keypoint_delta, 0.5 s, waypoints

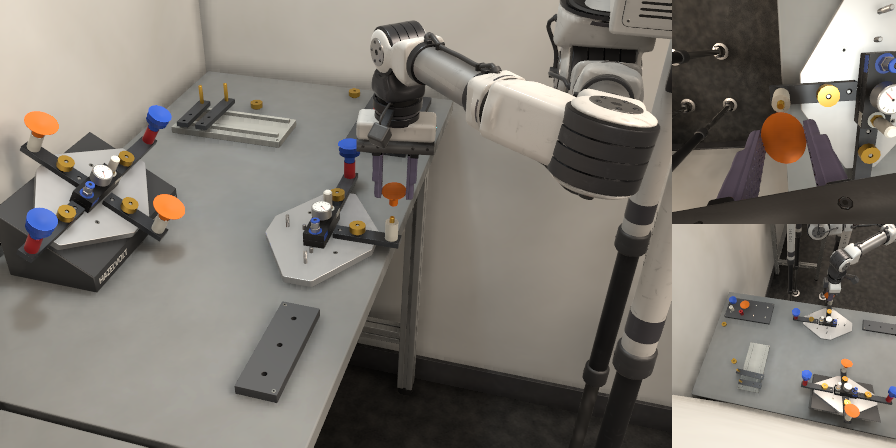R 83 610 996, 0 100 0, -99 0 12, 36. Base. Camera 1573, 0 56 83, 100 1 0

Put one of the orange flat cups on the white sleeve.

R497511484490499501510499498 B500500500
